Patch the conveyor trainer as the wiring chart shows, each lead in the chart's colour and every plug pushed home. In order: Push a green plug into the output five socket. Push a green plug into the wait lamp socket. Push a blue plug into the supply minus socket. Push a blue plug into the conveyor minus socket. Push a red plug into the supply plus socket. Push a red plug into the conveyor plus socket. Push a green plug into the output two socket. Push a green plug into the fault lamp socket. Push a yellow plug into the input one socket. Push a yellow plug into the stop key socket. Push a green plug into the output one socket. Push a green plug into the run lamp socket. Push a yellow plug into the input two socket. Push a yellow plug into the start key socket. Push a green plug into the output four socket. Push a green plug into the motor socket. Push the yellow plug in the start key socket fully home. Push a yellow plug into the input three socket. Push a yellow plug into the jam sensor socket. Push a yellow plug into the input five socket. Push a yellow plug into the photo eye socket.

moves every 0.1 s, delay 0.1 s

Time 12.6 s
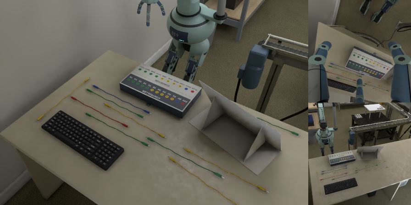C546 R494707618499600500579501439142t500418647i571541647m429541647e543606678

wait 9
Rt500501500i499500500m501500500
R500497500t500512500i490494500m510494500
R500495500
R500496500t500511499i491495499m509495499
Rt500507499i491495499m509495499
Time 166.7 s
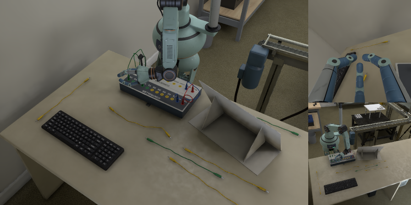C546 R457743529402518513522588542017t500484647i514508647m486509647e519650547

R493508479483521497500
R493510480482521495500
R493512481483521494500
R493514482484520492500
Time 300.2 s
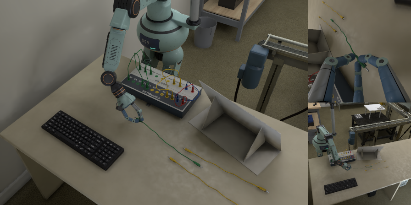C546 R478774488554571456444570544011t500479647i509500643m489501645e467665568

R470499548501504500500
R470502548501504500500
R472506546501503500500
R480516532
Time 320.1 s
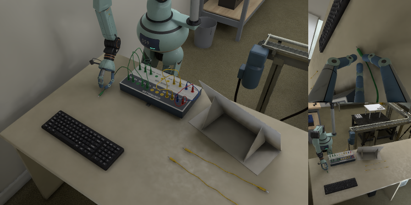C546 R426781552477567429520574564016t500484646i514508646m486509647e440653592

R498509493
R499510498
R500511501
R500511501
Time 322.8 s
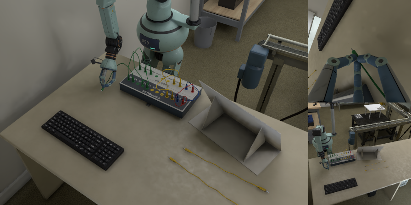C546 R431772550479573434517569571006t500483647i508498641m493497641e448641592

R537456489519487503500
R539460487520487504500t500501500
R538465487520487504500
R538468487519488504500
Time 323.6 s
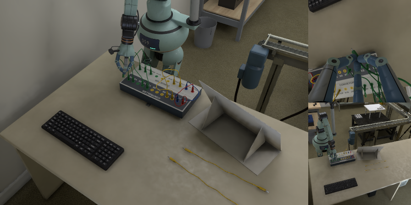C546 R462741542483596477483520596006t500483647i508498641m493497641e487608601

R536484504521487509500
R530491507519484511500
R525495510517482512500
R523498511514480512500
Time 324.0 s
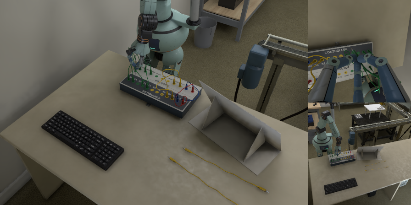C546 R477733544472596502464488593006t500483647i508498641m493497641e498608598

R522500514510477511500
R522501517508475509500
R521502519507475508500
R520503520507475507500
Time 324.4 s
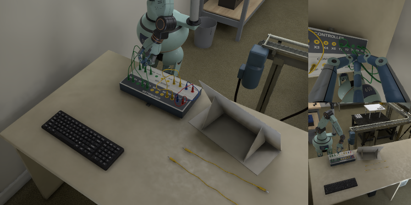C546 R487733550454589504440466572006t500483647i508498641m493497641e507608597

R520505521508474507500
R520506521508474507500
R519507522508475507500
R518509522508475507500
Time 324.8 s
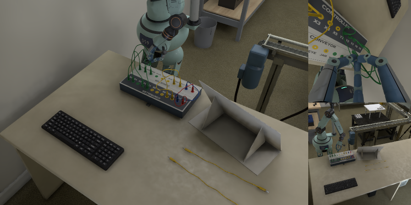C546 R495735558445583494422451540006t500483647i508498641m493497641e515607600

R518512521509475507500
R517515520510475507500
R513523517511476507500
R509530513512478507500
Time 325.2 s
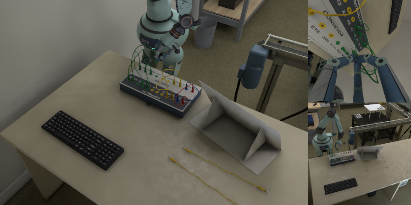C546 R503739567440578482420440503006t500483647i508498641m493497641e524609599

R502535505511484506500
R496536498509490505500
R495529496505496502500
R496520497502499500500
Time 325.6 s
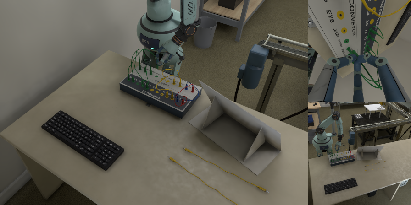C546 R504755569437575480430434472006t500483647i508498641m493497641e534624585

R498510499
R499503500
hold
R500500500
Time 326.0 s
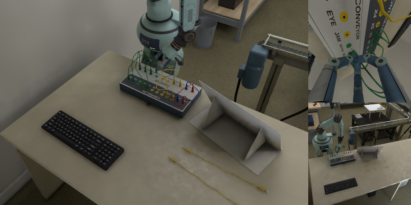C546 R503759568437575480430434472006t500483647i508498641m493497641e534626583

hold
R500501500
R500503500501500499500
R500504499502500498500
R500505499502500497500
R500505500
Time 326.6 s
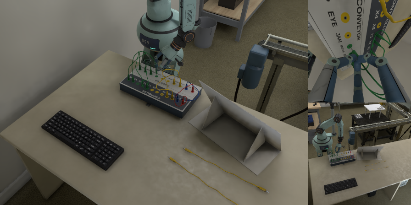C546 R503760568439577481429436471006t500483647i508498641m493497641e534627583

R500504500
R500503500
R500503500
R500504500
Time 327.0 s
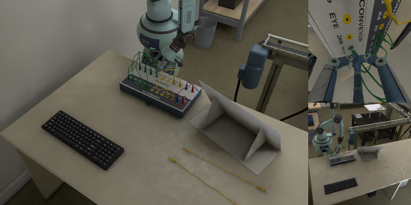C546 R503762568440578482428437470006t500483647i508498641m493497641e533628582

R500504500
R501503500
R501503500
R501504500
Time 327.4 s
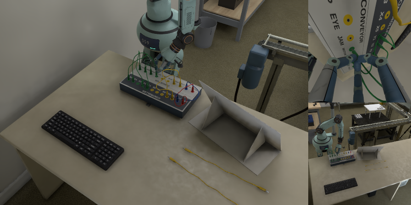C546 R504764568440578482428437470006t500483647i508498641m493498641e534629581

R501505500
R500499500
hold
hold
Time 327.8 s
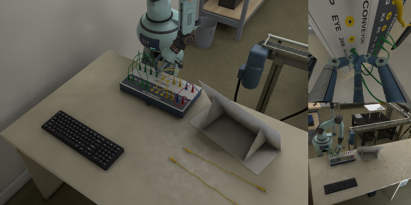C546 R504764568440578482428437470006t500483647i509498641m493498641e534630581

Ri483497489
Ri482497489
hold
R500500500
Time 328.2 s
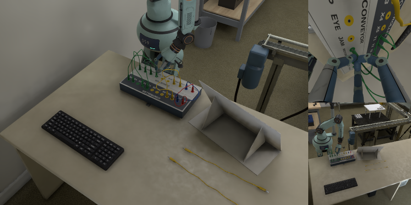C546 R504764568440578482428437470006t500483647i508498641m493498641e534629581

R500502500
R500504500
R500505500
R500506500
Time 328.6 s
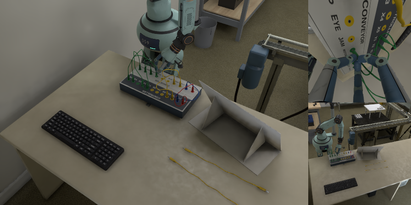C546 R504765568440578482428437470005t500483647i508499641m493498641e534630580

R501507500
R501508501
R500509501
R499509500
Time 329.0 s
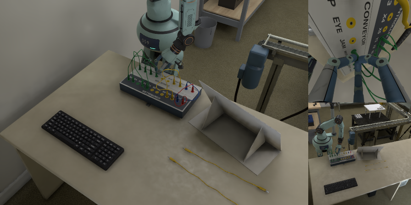C546 R504766568440578482428437470005t500484647i507500641m492499641e535631580

hold
hold
hold
R499503501t500496500i512511506m489510505
R499501501i514513507m486513506
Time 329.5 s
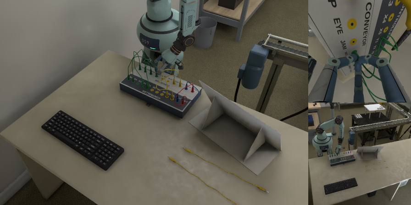C546 R504767568440577481428437471005t500484647i507501641m492500642e535632579

R499500500i516514507m484515507
R499498500i508506503m492508503
R500497500i500499500m500501500
R501495500i497497499m503497499
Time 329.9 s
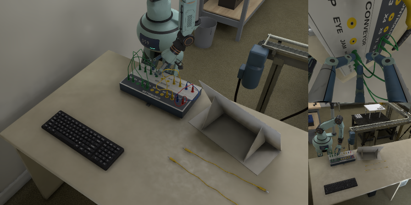C546 R504766568440578482428437470031t500480647i521514648m479514648e535632579

R504492501i497497499m503497499
R507488503
R511482503
R513477502499500499500
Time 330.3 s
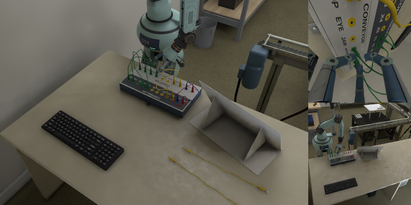C546 R507761569440578482428437470026t500480647i519511647m482511647e536626584

R511477493496502496500
R507479482493505493500
R505477470489509488500
R506474462485512484500
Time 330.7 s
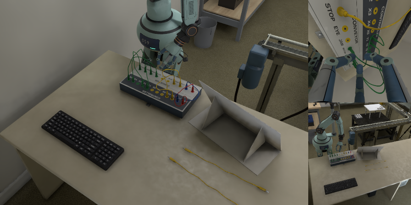C546 R510752564445581478422441479026t500480647i518511647m482511647e532619590

R508477458484513482500
R509483455485513481500
R509490451486513480500
R509493448487513479500
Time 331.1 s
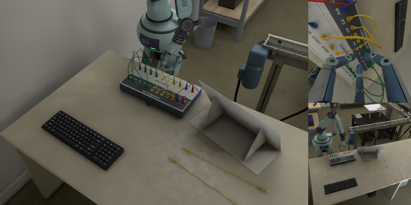C546 R515743542466588467406467510026t500480647i518511647m482511647e519610596

R509496448488513478500
R509498448489512477500
R509500447490512476500
R509500447491511476500
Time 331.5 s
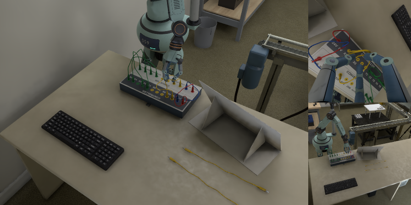C546 R519742520489590457405503531025t500480647i518510647m482511647e513613591

R510500444491510475500
R510500444493509474500
R509497437492509474500t500495501
R508494428492508474500t500486505
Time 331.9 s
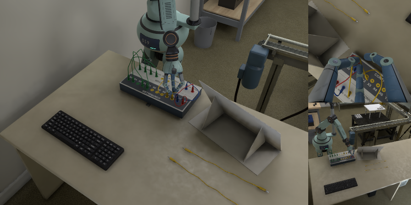C546 R525745500514585450417538541012t500500637i518510647m482511647e508623581

R507499423493507474500t500473512
R499502497500500500500t500462519i498499500m503495500 B500500500
R499505494t500456520m503493500
Rt500453519m502493500
